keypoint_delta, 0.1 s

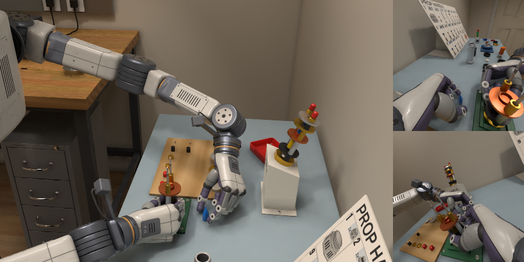R -57 611 744, 15 36 92, 99 -12 -12, 7, tips 22 31 124, 17 63 125, 6 43 72, -10 40 64, -21 39 58. L 26 634 739, -49 82 -30, -49 2 87, 16, tips 15 -25 125, 15 -69 126, 6 -43 74, -10 -40 66, -21 -39 60. Base. Camera 1475, 0 50 87, 100 -1 0

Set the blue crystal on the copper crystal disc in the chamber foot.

R501511501493504499502504498t493499500i498500500m500500500r500500500l500500499 L502501500504500492496501506t500494500i500506500m500500500r500500500l500500500 B500500500
